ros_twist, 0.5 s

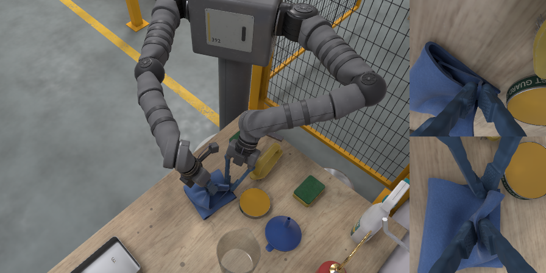R 631 100 67, -15 32 -94, 43 87 22, 3. L 584 152 35, 46 -16 -88, 15 98 -9, 3. Camera 1100 289 1086, -53 -22 -82, -33 94 -5

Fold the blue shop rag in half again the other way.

right_twist: {linear: {x: -0.008, y: -0.010, z: 0.014}, angular: {x: 0.00, y: 0.00, z: -0.03}}
right_gripper: {position: 0.000}
left_twist: {linear: {x: -0.005, y: -0.006, z: 0.016}, angular: {x: 0.00, y: 0.00, z: 0.00}}
left_gripper: {position: 0.006}
